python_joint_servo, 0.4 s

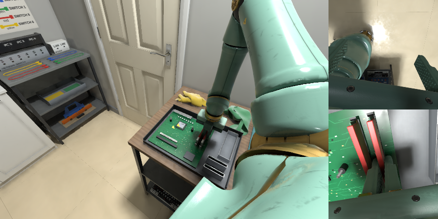R joints -43 142 -28 120 -74 0 104, 277 -469 41, 0 0 -100, -97 -24 0, 7. L joints 53 127 -63 127 127 -80 -64, 222 519 218, 1 0 -100, 100 0 1, 110. Torso joints 344. Base. Head -43 43. Camera 124 -57 566, 53 -50 -68, -68 -73 0
right.servo_j([-0.751, 2.474, -0.492, 2.103, -1.295, -0.002, 1.820])
right.gripper.move(0.007)
left.servo_j([0.924, 2.215, -1.098, 2.217, 2.219, -1.392, -1.111])
left.gripper.move(0.110)
torso.move(0.344)
base.move(0.000, 0.000, 0.000)
head.move(-0.752, 0.749)

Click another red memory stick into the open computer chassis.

right.servo_j([-0.710, 2.466, -0.500, 2.116, -1.305, 0.028, 1.804])
right.gripper.move(0.006)
left.servo_j([0.925, 2.214, -1.102, 2.216, 2.216, -1.390, -1.113])
